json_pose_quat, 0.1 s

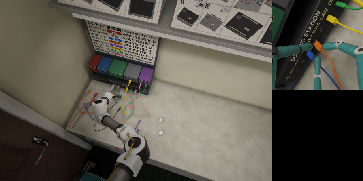R 776 7 64, 79 3 -61, -61 -2 -79, 26, tips 0 -19 199, 17 10 199, -17 10 199. Base. Camera 300 -313 1097, 44 15 -88, 34 -94 1
{"arm": {"position": [0.776, 0.007, 0.064], "rotation": [0.316, -0.645, 0.625, -0.306], "gripper": 0.026, "thumb": [0.000, -0.019, 0.199], "index": [0.017, 0.010, 0.199], "middle": [-0.017, 0.010, 0.199]}, "base": [0.000, 0.000, 0.000]}

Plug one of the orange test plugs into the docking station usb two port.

{"arm": {"position": [0.782, 0.006, 0.054], "rotation": [0.318, -0.644, 0.624, -0.306], "gripper": 0.019, "thumb": [0.000, -0.015, 0.198], "index": [0.013, 0.007, 0.198], "middle": [-0.013, 0.007, 0.198]}}
